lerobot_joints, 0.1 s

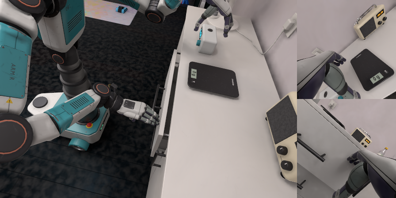R joints 53 67 -98 131 149 66 -75, 448 -210 117, 47 2 -88, 88 4 47, 93, tips 15 -10 122, 21 103 119, 4 105 123, -15 108 119, -28 101 99. L joints 73 9 -32 97 24 -115 36, 623 56 418, 0 0 -100, -100 0 0, 93, tips 15 10 122, 21 -103 119, 4 -105 123, -13 -106 119, -28 -101 98. Torso joints 279. Camera 471 -587 738, -4 61 -79, 97 20 11
{"right_j1.pos": 53.2, "right_j2.pos": 67.2, "right_j3.pos": -98.1, "right_j4.pos": 130.7, "right_j5.pos": 149.5, "right_j6.pos": 65.9, "right_j7.pos": -75.4, "right_grip.pos": 100, "right_thumb_x.pos": 14.9, "right_thumb_y.pos": -10.2, "right_thumb_z.pos": 122.1, "right_index_x.pos": 21.3, "right_index_y.pos": 103.3, "right_index_z.pos": 119.1, "right_middle_x.pos": 4.1, "right_middle_y.pos": 105.5, "right_middle_z.pos": 123.4, "right_ring_x.pos": -14.7, "right_ring_y.pos": 108.3, "right_ring_z.pos": 118.5, "right_little_x.pos": -28.3, "right_little_y.pos": 101.2, "right_little_z.pos": 98.6, "left_j1.pos": 73.0, "left_j2.pos": 9.5, "left_j3.pos": -31.7, "left_j4.pos": 96.7, "left_j5.pos": 23.9, "left_j6.pos": -114.8, "left_j7.pos": 36.0, "left_grip.pos": 100, "left_thumb_x.pos": 15.0, "left_thumb_y.pos": 9.7, "left_thumb_z.pos": 122.0, "left_index_x.pos": 21.3, "left_index_y.pos": -103.4, "left_index_z.pos": 119.1, "left_middle_x.pos": 4.0, "left_middle_y.pos": -104.9, "left_middle_z.pos": 122.9, "left_ring_x.pos": -12.6, "left_ring_y.pos": -105.6, "left_ring_z.pos": 119.4, "left_little_x.pos": -28.4, "left_little_y.pos": -101.5, "left_little_z.pos": 98.4, "t1.pos": 278.8}

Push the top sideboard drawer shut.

{"right_j1.pos": 54.8, "right_j2.pos": 65.3, "right_j3.pos": -96.8, "right_j4.pos": 128.2, "right_j5.pos": 152.7, "right_j6.pos": 65.8, "right_j7.pos": -77.6, "right_grip.pos": 100, "right_thumb_x.pos": 15.0, "right_thumb_y.pos": -9.6, "right_thumb_z.pos": 122.2, "right_index_x.pos": 21.2, "right_index_y.pos": 103.3, "right_index_z.pos": 118.8, "right_middle_x.pos": 4.2, "right_middle_y.pos": 105.9, "right_middle_z.pos": 122.5, "right_ring_x.pos": -13.7, "right_ring_y.pos": 116.1, "right_ring_z.pos": 114.1, "right_little_x.pos": -28.2, "right_little_y.pos": 101.0, "right_little_z.pos": 98.3, "left_j1.pos": 72.9, "left_j2.pos": 9.5, "left_j3.pos": -31.7, "left_j4.pos": 96.6, "left_j5.pos": 24.0, "left_j6.pos": -114.7, "left_j7.pos": 36.0, "left_grip.pos": 100, "left_thumb_x.pos": 15.0, "left_thumb_y.pos": 9.7, "left_thumb_z.pos": 122.0, "left_index_x.pos": 21.3, "left_index_y.pos": -103.4, "left_index_z.pos": 119.1, "left_middle_x.pos": 4.0, "left_middle_y.pos": -104.9, "left_middle_z.pos": 122.9, "left_ring_x.pos": -12.6, "left_ring_y.pos": -105.6, "left_ring_z.pos": 119.4, "left_little_x.pos": -28.4, "left_little_y.pos": -101.5, "left_little_z.pos": 98.4, "t1.pos": 279.0}
